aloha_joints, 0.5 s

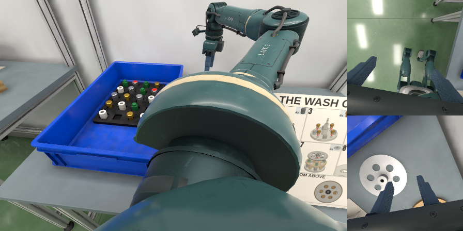R joints 63 117 -72 63 -77 89 -44, 109 -768 172, -1 -2 -100, -15 -99 2, 46. L joints 157 43 -121 99 138 -103 48, 354 220 407, 0 0 -100, 0 -100 0, 110. Torso joints 320. Base. Head -72 42. Camera 56 -80 474, 23 -71 -67, -95 -31 0
[2.748, 0.749, -2.113, 1.728, 2.408, -1.803, 0.844, 1.00, 1.094, 2.041, -1.256, 1.091, -1.350, 1.558, -0.767, 0.42, 0.320, 0.000, 0.000, 0.000, -1.257, 0.733]

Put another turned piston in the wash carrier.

[2.754, 0.750, -2.112, 1.733, 2.410, -1.804, 0.848, 1.00, 1.098, 2.047, -1.261, 1.093, -1.347, 1.555, -0.771, 0.42, 0.320, 0.071, 0.010, 0.140, -1.255, 0.733]
